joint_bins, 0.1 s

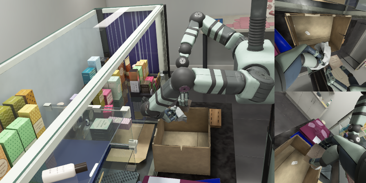R joints 122 31 54 124 18 -13 -78, 359 1 365, -8 6 -99, 5 100 6, 49, tips 14 6 104, 17 68 105, 3 68 105, -11 67 102. L joints 111 20 22 87 -26 -63 69, 414 46 344, -64 -77 3, 1 3 100, 0, tips 7 -40 102, 18 -38 104, 2 -47 109, -10 -38 103. Torso joints 822. Base. Camera 269 1230 1093, 24 -85 -46, -97 -21 -11

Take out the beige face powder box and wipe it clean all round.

132 123 127 129 129 124 112 108 128 128 128 128 128 128 128 128 128 128 128 128 139 115 121 134 123 136 106 0 128 128 128 128 128 128 128 128 128 128 128 128 128 128 128 128
